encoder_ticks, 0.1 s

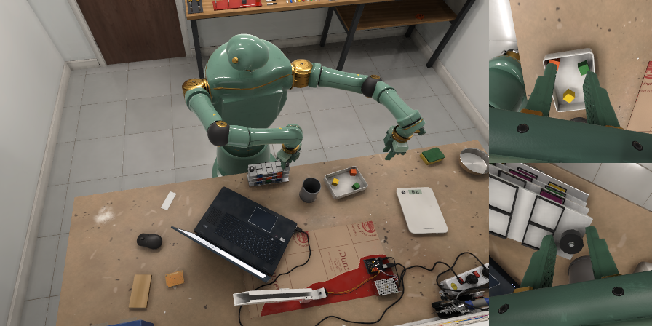R joints 119 -4 -105 91 -101 89 -147, 435 88 881, 0 0 -100, -52 85 0, 34. L joints 107 62 -73 73 139 -139 -44, 553 483 980, 0 0 -100, 95 -30 0, 31. Torso joints 208. Base. Camera 1082 -277 2036, -51 13 -85, 25 97 0
3406,2004,859,3081,899,3058,379,34,3263,2757,1213,2884,3627,468,1552,31,208,0,0,2048

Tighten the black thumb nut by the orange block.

3406,2004,858,3080,900,3059,379,34,3263,2758,1213,2884,3627,468,1552,31,208,0,0,2048
